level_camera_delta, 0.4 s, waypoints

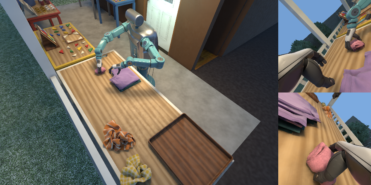R -402 1156 1271, 0 100 -2, 0 -2 -100, 69, tips 15 5 124, 21 88 125, 4 89 125. L -210 999 1072, -29 96 -2, 95 29 5, 54, tips 15 -12 125, 21 -81 125, 4 -81 125. Base. Camera 1970, 3 77 64, 100 -4 0

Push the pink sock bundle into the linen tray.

R500501500500500500479t501508500i500492500m500492500 L500500500500500500501t500500500i500500500m500500500
